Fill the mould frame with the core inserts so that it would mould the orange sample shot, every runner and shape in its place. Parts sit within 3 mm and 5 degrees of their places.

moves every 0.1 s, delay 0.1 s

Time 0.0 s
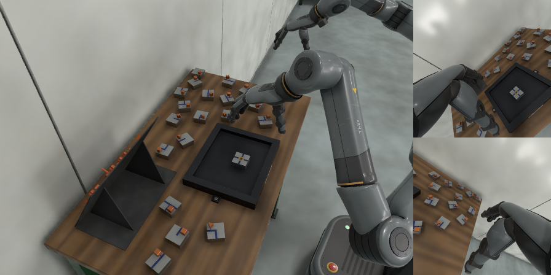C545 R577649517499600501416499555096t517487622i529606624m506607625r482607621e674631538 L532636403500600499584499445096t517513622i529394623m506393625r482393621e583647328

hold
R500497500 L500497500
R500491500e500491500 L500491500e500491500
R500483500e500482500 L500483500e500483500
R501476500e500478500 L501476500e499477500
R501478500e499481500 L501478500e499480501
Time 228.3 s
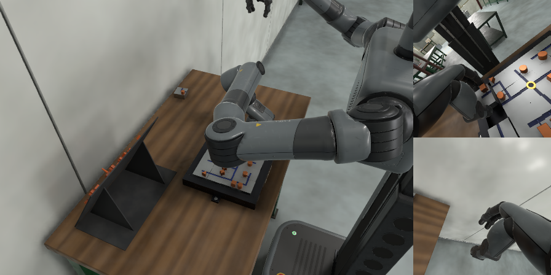C545 R551635566499600501429499571052t517513624i527581625m506581624r487540566e639642531 L542694447500600500409500541041t517482623i526424625m506425624r486457556e511628376

L499504499
L500504499
L501504499
L501504500
L501504500
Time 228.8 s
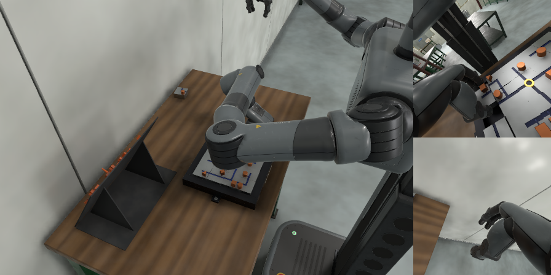C545 R551635566499600501429499571052t517513624i527581625m506581624r487540566e639642531 L542697447500600500409500541041t517482623i526424625m506425624r486457556e511630376

L501504499
L500503499
L500501500
L500500500
hold
hold
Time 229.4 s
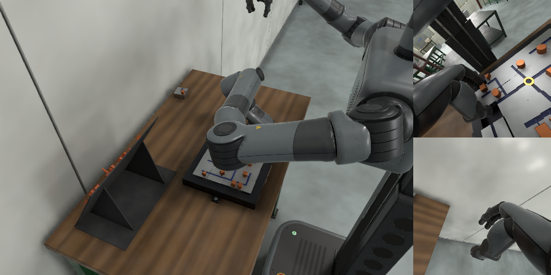C545 R551635566499600501429499571052t517513624i527581625m506581624r487540566e639642531 L542699447500600500409500541042t517482623i526424625m506424624r486457556e511630376

Lt503474494i499514498m500513497
Lt501496500i500502500m500502500
Lt500501500i500499500m500499500
L499499500499500498500t500501500i500499500m500499500
L497497501495500490500t500501500i500498500m500498500
L496494502491500481500t500502500i500498500m500498500
L497492503489500476500t500507500i501494500m500494500r500501503e508510520
L500492502490500477500t500504500i500495500m500495500r500502506e508509520
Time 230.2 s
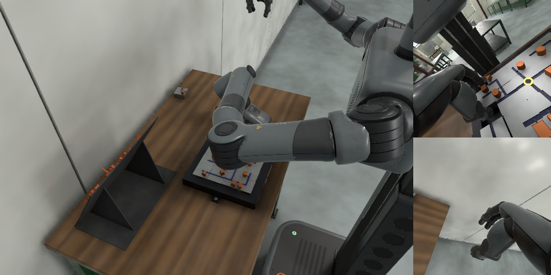C545 R551635566499600501429499571052t517513624i527581625m506581624r487540566e639642531 L542697447519598492411521540048t517486624i526421625m506421625r486457556e513634381

L506495498493500485500t500502500i500498500m500498500r500503507
L512498494497500494500t500499500i500502500m500501500r500502506
L514500493t500497500m500502500r500501504
L511500494500500500500r500500503
L506500496t501496500
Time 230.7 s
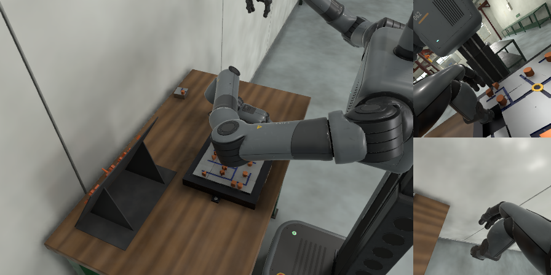C545 R551635566499600501429499571052t517513624i527581625m506581624r487540566e639642531 L547695445536592484417540538055t516490624i527419625m506418625r487460565e514636382

hold
Lt501494500
Lt501494500
R500500498t500503500i500497500m500497500 L501499499t501493500
R497503497t500509500i499492500m500492500 L500491499500499500500
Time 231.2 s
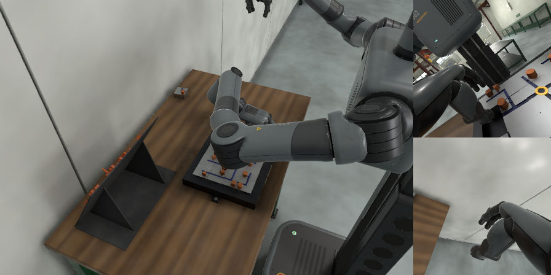C545 R551635566499600501429499571052t517513624i527581625m506581624r487540566e639642531 L547695445536592484416540538055t516491624i527419625m506419625r487460566e514636382

R491507494500501500500t500512500i499488500m500488500 L498482498501497500500t502492500
R480513486500502500500t501504500i500498500m500498500 L491473496503492500500
R468520479501504500500t501516497i499492499m500493498r500500498 L483469493506485500500t500499500e489483465
R458526475501505500500t500502500i500496500m500496500r500500501 L475474489508477501500t499503500e491483448
R453530474500505500500t500502500r500500501 L470481486510471503500t499504500e496485438
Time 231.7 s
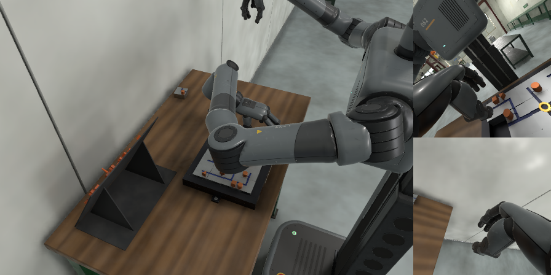C545 R541642559500600501432499574027t517527623i526570624m506571624r487540565e632644531 L542683443537593496411537526048t518484624i527419625m506419625r487460566e510630367

R451532473500505500500t501509498i500494499m500495499r500501500 L468484486511466504500e503485432
R452531473500505501500t500499500i500501500m500500501r500500501 L470483487510465505500
R452531473500505501500i500501500m500501500r500500501 L472481488508464506500
R452532473500506501500m500502501r500500501 L473480489506464507500
R452532473500506501500 L474478491505464507500e522469451
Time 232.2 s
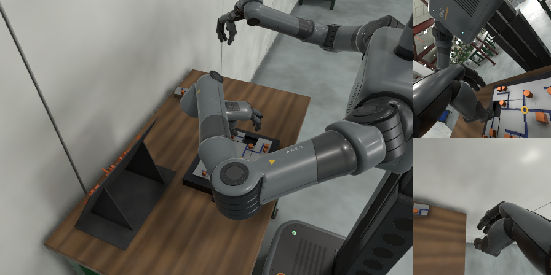C545 R514659545500600501440500580024t517527623i525568624m506568624r487540567e610648526 L525674437518593531408527472052t517487624i527419625m506419625r487460566e516620332

R452534473500505501500 L475477492503464507500
R452534474500505501500 L475476492501464506500
R453533474500505500500 L477476491500464506500
R456531475501505500500 L478477492499465505500
R460530476501505501500 L480478493498467503500
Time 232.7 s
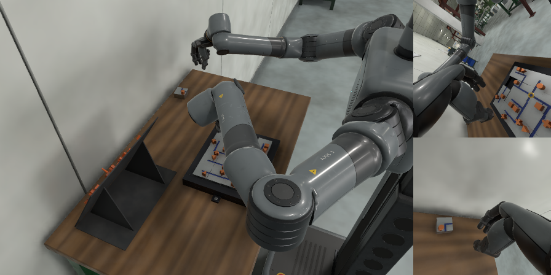C545 R489677530501600501448500585026t517526623i525568624m506568625r487541567e588650513 L511661432483593533443518420052t517487624i527419625m506419625r487460566e529602314

R471524482 L485482495498474501500
R484516490500502501500 L491488497499483501500
R492512496 L493492498499487500500e504501497
R494511497 L495493499499489500500e502517494
R494510496500501501500 L494493498499489500500e500530495
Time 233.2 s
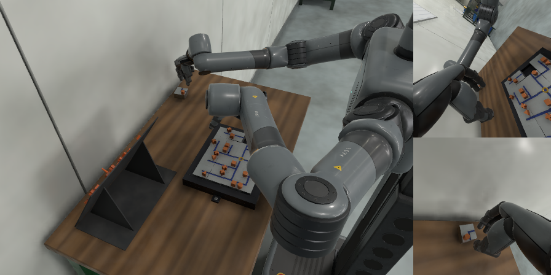C545 R478687523500600501452499588026t517526623i525568624m506568625r487541567e579650505 L504653429471593521478515404052t517487624i527419625m506419625r487460566e534600311

R493509495 L492492496499487500500e500537495
R494510497e497500497 L487488493498481499500e497550500
R497512499e497498497 L482483489497471498500e494553507
R499509501 L477480485497465496500e493530509
L476480482498464495500e492506510
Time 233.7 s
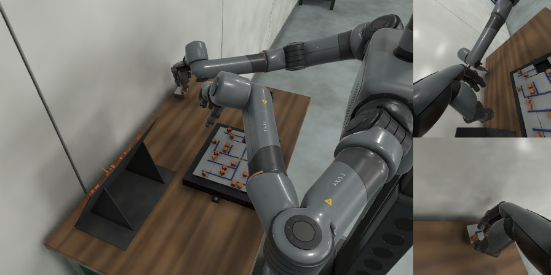C545 R475693522500600501453499588026t517526623i525568624m506568625r487541567e577650502 L497647424469595507515512402052t517487624i527419625m506419625r487460566e532622312

L477481480499464494500e492495507
R500500500 L478483478500465493500
L477485475501465493500
L475487473502465492500
L474490470504465492500
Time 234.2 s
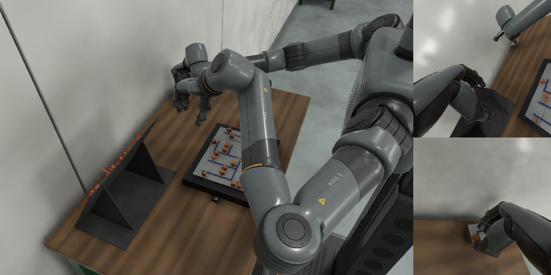C545 R475693522500600501453499588026t517526623i525568624m506568625r487541567e577650502 L486638412483598491573506432052t517487624i527419625m506419625r487460566e529618314

L474493466505465493500
L477496466506468494500
L481498469506473495500
R501500500 L486499476505480497500
L490500484503487498500
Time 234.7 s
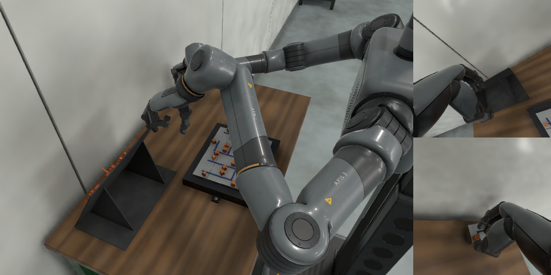C545 R475693522500600501453499588026t517526623i525568624m506568625r487541567e577650502 L474636395499600497599500484052t517487624i527419625m506419625r487460566e532616311

L494500493501494499500
L498500498500498500500
hold
hold
R500506500
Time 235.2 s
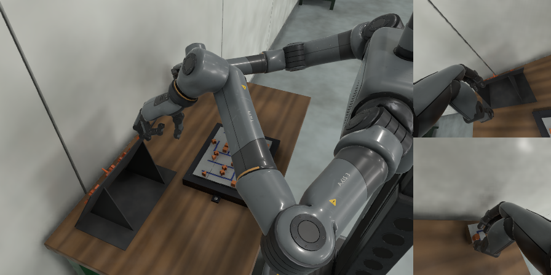C545 R475693522500600501453499588026t517526623i525568624m506568625r487541567e577650502 L472636392501600500600499492052t517487624i527419625m506419625r487460566e533616311

R500512501
R500513501
R499509501
R500505500
hold
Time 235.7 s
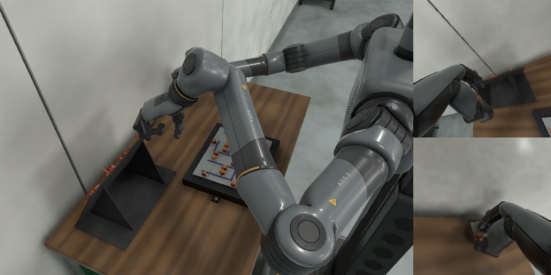C545 R475698523500600501453499588026t517526623i525568624m506568625r487541567e577651501 L472636392501600499600499492052t517487624i527419625m506419625r487460566e532616311

hold
hold
Rt500502500i500498500m500497500
Rt500504500i500496500m500495500
Rm500495500
Rt500503500i500496500m500495500
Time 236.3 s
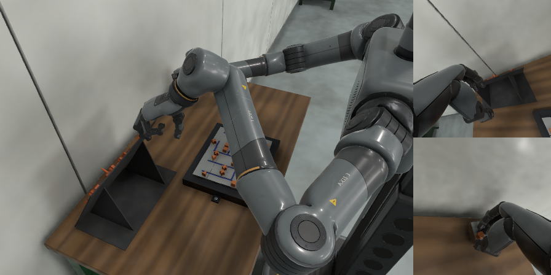C545 R475698522499600501453498588021t517528623i525566625m506565625r487541567e577652501 L472636392501600499600499492052t517487624i527419625m506419625r487460566e532616311

Rt500503500i500495500m500495500
Rm500495500
Rt500503501i500495500m500495500
Rt500503501i500495500m500495500
Rt500504500i500495500m500500499
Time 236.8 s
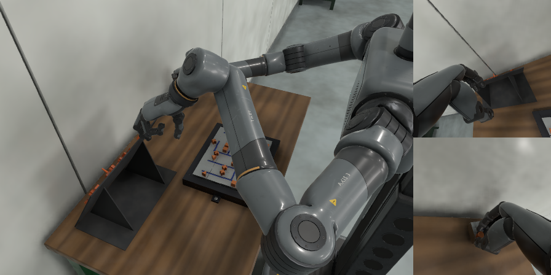C545 R475698522499600502453498588010t517532624i525560625m506557625r487541567e577652501 L472636392501600499600499492052t517487624i527419625m506419625r487460566e532616311

Rt500502499i500498499m500498499
Rt501510497i500495498m500495498r500500498
Rt502518493i499491496m500490496r500500497
Rt502523491i499488495m500488494
Rr500500497
Ri499488496r500500497
Rr500500497
Rr500500497
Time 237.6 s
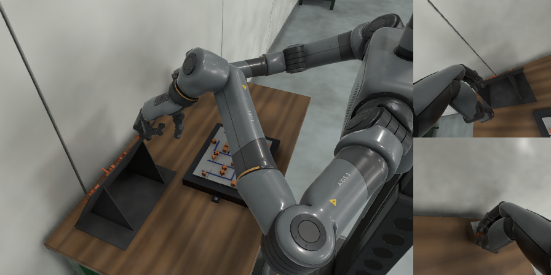C545 R475698522499600502453498588006t517535623i525558624m506556624r487541562e578652501 L472636392501600499600499492052t517487624i527419625m506419625r487460566e532616311

hold
Rr500500497
hold
hold
Rr500501498
R500500500
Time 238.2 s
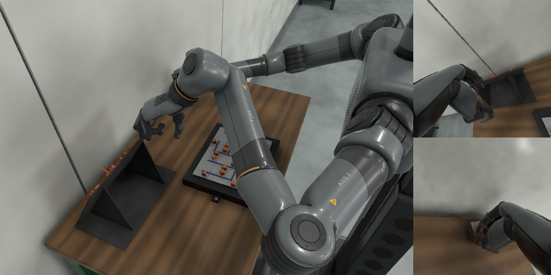C545 R475698522499600502453498588006t517535623i525558625m506556624r487541557e578652501 L472636392501600499600499492052t517487624i527419625m506419625r487460566e532616311

R500499500
Ri499488495r500501499
R500497501
R500495501
R500492500
R500490499
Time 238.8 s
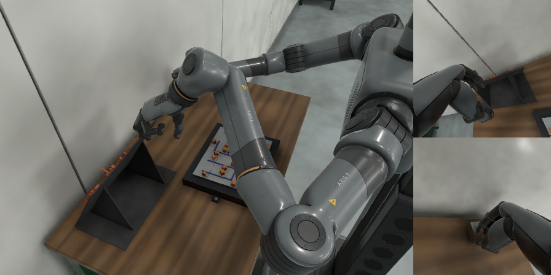C545 R475697522500600501453499588006t517535623i525559625m506556624r486542556e578651502 L472636392501600499600499492052t517487624i527419625m506419625r487460566e532616311

R501483499
R502476498500497500500
R506467494500491500500
R512463489501484500500
R519469481501476501500e528503525
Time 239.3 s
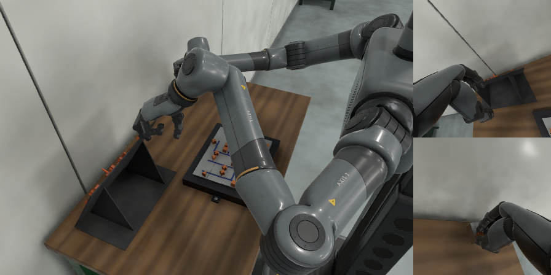C545 R477684520499600501442498581005t517536623i525559625m506556624r486542556e581651507 L472636392501600499600499492052t517487624i527419625m506419625r487460566e533616311

R524480475501468501500
R526490472501464501500
R526496472501463502500
R526499471500463502500
R527500471500462501500
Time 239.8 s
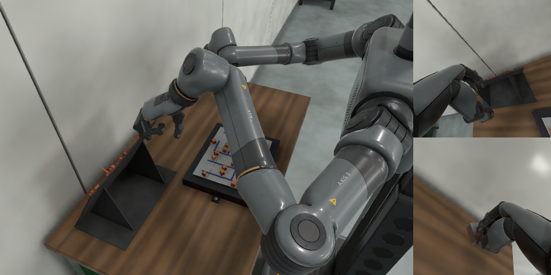C545 R490679506495600502405495531005t517536623i525559625m506556624r486542556e601654519 L472636392501600499600499492052t517487624i527419625m506419625r487460566e533616311

R527500471500462502500e530493517
R527499471499463502500
R527499471499463502500
R527499470499462502500
R527499470498462501500
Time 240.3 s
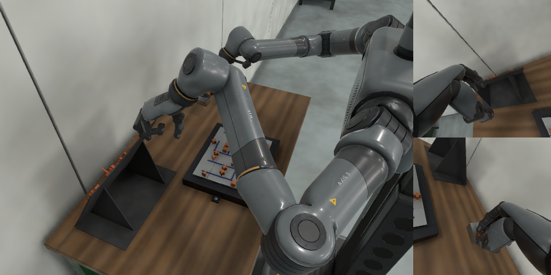C545 R504679491492600498407492463005t517536623i525559625m506556624r486542556e614649526 L472636392501600499600499492052t517487624i527419625m506419625r487460566e533615311

R526498470498462501500
R525498470498462501500
R525499470497462501500
R525499470497462501500t504520492i499486495m500490495
R525499470497462501500
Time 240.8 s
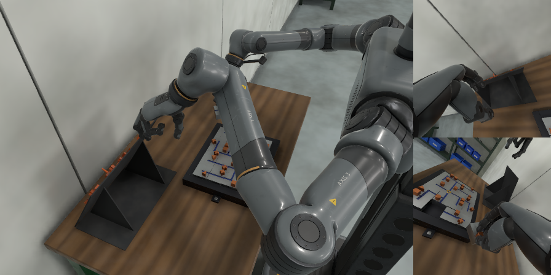C545 R516680476493599491447489416005t517536623i525559625m506556624r486542556e614646528 L472636392501600499600499492052t517487624i527419625m506419625r487460566e533615311

R525499470497463500500
R526499471497463499500
R525499471497463499500
R523500472498466499500
R518501478498473499500
